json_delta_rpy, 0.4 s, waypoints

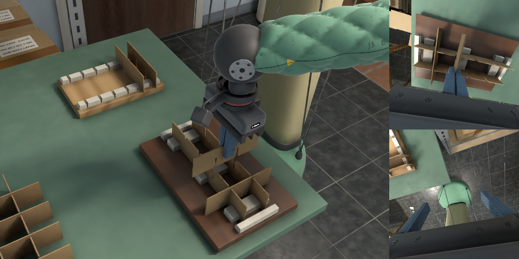R 420 -81 239, 0 0 -100, 0 -100 0, 110. L 530 540 112, 0 0 -100, 6 -100 0, 1. Camera 887 974 696, -39 -60 -70, -87 50 6

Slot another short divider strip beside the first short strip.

{"right": {"position": {"x": -0.1, "y": 0.0, "z": 0.1}, "rotation": {"roll": 0.1, "pitch": -0.1, "yaw": 0.0}}, "left": {"position": {"x": -0.1, "y": -0.5, "z": -6.8}, "grip": 0.00}}
